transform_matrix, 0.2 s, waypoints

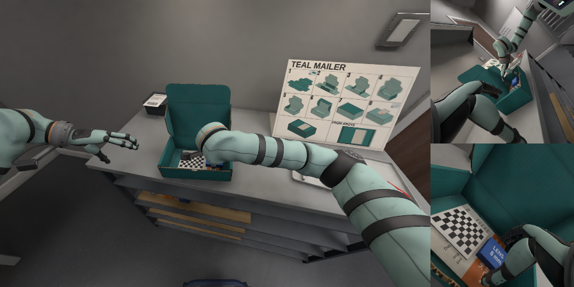R 524 2 871, 0 0 -100, 100 -8 0, 68, tips 12 -1 105, 18 79 105, 3 80 105. L 486 280 944, 10 -37 -93, -25 89 -38, 81, tips 13 10 103, 18 -90 104, 3 -90 105. Base. Head 0 31. Camera 211 2 1268, 70 0 -71, 0 -100 0
right matrix: 0.082 0.997 -0.004 0.524 0.997 -0.082 0.000 0.002 0.000 -0.004 -1.000 0.871; gripper: 0.068; thumb: 0.012 -0.001 0.105; index: 0.018 0.079 0.105; middle: 0.003 0.080 0.105
left matrix: -0.963 -0.250 0.104 0.486 -0.271 0.891 -0.365 0.280 -0.002 -0.380 -0.925 0.944; gripper: 0.081; thumb: 0.013 0.010 0.103; index: 0.018 -0.090 0.104; middle: 0.003 -0.090 0.105
base: 0.000 0.000 0.000
head: -0.001 0.549

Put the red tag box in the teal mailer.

right matrix: 0.087 0.996 -0.002 0.504 0.996 -0.087 0.004 -0.008 0.004 -0.002 -1.000 0.931; thumb: 0.013 -0.002 0.104
left middle: 0.003 -0.089 0.105
head: -0.003 0.549
